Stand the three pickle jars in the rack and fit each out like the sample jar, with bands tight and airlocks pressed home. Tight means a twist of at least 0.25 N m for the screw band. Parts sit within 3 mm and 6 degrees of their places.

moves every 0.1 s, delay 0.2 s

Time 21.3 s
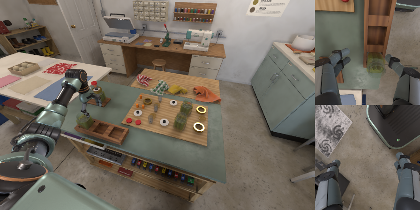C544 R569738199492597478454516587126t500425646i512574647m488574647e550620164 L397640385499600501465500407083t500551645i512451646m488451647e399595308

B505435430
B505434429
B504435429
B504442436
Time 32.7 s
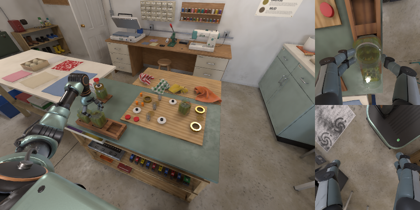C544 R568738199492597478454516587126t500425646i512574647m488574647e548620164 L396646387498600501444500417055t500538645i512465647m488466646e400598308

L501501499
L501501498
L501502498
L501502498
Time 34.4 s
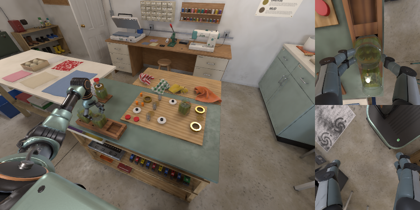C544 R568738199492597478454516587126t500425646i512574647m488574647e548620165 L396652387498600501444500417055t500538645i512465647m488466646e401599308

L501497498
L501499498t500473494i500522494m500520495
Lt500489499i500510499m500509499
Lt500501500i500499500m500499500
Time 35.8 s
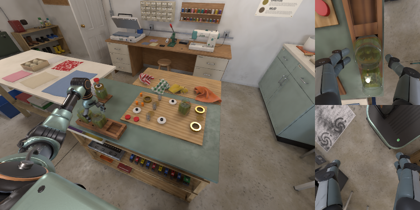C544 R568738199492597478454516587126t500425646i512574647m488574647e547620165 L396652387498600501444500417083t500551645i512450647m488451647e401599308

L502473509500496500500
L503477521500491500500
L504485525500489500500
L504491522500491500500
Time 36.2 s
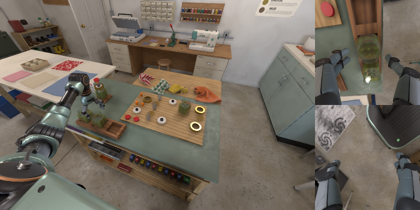C544 R568738200492597478454516587126t500425646i512574647m488574647e548620165 L397643390498600501447500415084t500551645i512450647m488450647e404596314

L502495513
L501497503
L500498498501499501500
hold
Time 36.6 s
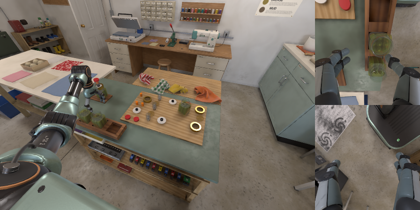C544 R568738199492597478454516587126t500425646i512574647m488574647e547620164 L398640397499600500456500410084t500551645i512450647m488450647e410592319

L500499499500500500500
hold
hold
hold
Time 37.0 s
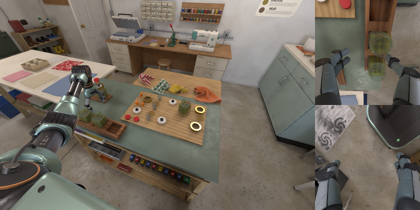C544 R568738199492597478454516587126t500425646i512574647m488574647e547620165 L398640398498600501457500410084t500551645i512450647m488450647e411592320

hold
B501498498
B505492491
B511482481
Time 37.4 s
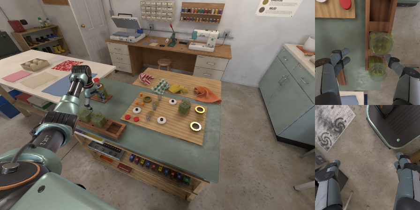C544 R568738199492597478454516587126t500425646i512574647m488574647e547620165 L398640398498600501457500410084t500551645i512450647m488450647e411592320

B517470469
B523460459
B527452450
B530447444
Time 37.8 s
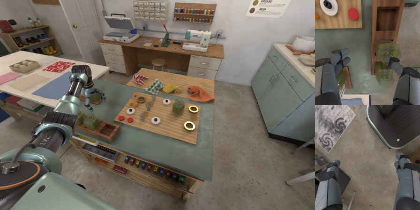C544 R570738199492597478454516587126t500425646i512574647m488574647e552620164 L399641398499600501457500410084t500551645i512450647m488450647e418592322

B531443440
B531443440
B531443441
B529447444
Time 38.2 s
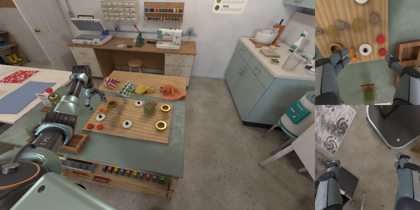C544 R568738199492597478454516587126t500425646i512574647m488574647e547620164 L398640397498600501457500410084t500551645i512450647m488450647e410592319

B525455452
B521464461
B516472470
B509484482
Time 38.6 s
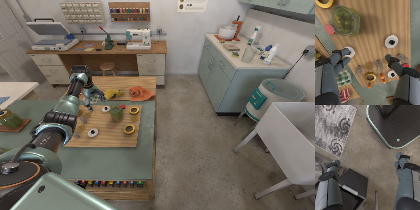C544 R567738199491597478454516587126t500425646i512574647m488574647e547620163 L397640397498600501457500410084t500551645i512450647m488450647e412592320

hold
hold
hold
hold
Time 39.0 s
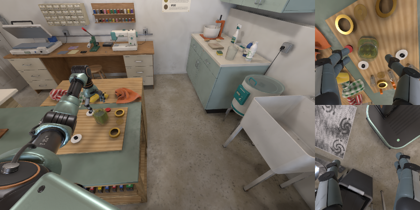C544 R567738199491597478454516587126t500425646i512574647m488574647e546620164 L397640397498600501457500410084t500551645i512450647m488450647e408592319

hold
hold
hold
hold
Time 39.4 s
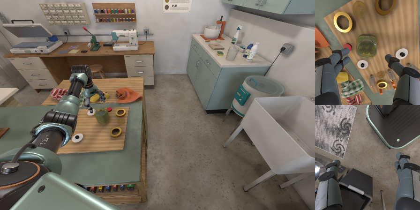C544 R568738199492597478454516587126t500425646i512574647m488574647e548620165 L398641398498600501457500410084t500551645i512450647m488450647e411592320

hold
hold
L498515500
L497529502
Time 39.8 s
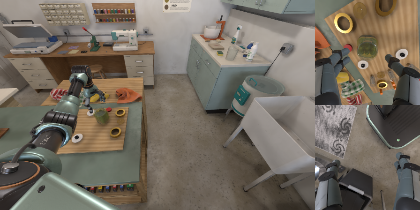C544 R568738199492597478454516587126t500425646i512574647m488574647e548620165 L398640398498600501457500410084t500551645i512450647m488450647e411592320

L498531501
L500521500
L501511499
hold
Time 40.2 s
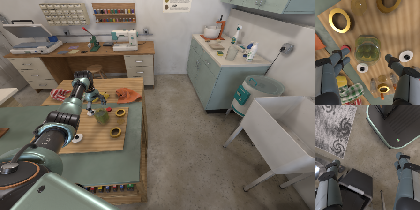C544 R568738199492597478454516587126t500425646i512574647m488574647e547620164 L396651398498600500457500410084t500551645i512450647m488450647e413593320

hold
hold
Lt500494500i500504500m500504500
Lt500486500i500511500m500512500
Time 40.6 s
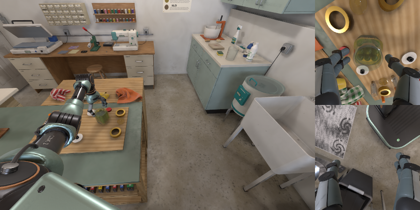C544 R568738199492597478454516587126t500425646i512574647m488574647e547620165 L397653399498600501457500410084t500551645i512450647m488450647e413593320

Li500511500m500512500
Lt500493500i500512500m500512500
Lt500499500i500501500m500501500
Lt500488498i500506499m500506499
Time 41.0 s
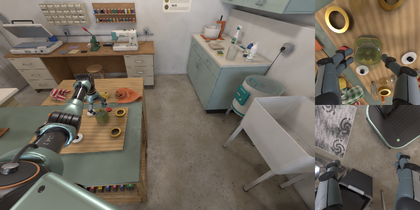C544 R568738199492597478454516587126t500425646i512574647m488574647e547620165 L397653398498600501457500410061t500540646i512462647m488462647e413593320

Lt500475494i500515497m500515497
Lt500467490i500523495m500523495
Lt500469491m500523495
Lt500465489i500528493m500529493
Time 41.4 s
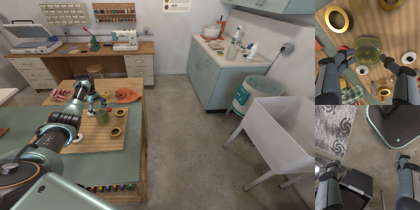C544 R568738199492597478454516587126t500425646i512574647m488574647e547620165 L397653398498600501457500410056t500537645i512463646m488463646e414593320

Lt500466489
Lm500528493
hold
L501496498
L504484490
L509471480
L513469469501501500500
